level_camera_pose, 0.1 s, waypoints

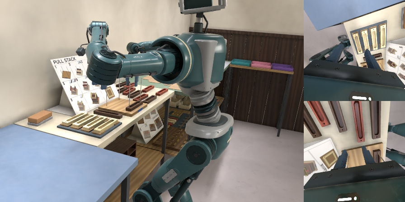R -94 385 1527, 0 100 0, 92 0 -39, 45. L -193 268 1027, 0 100 0, -61 0 79, 66. Base. Camera 493, 2 30 95, 100 -6 0
R476596632500600500592500461045 L452567507500600500439500579066 B500500500

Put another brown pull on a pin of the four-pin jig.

R478603647500600500593500462045
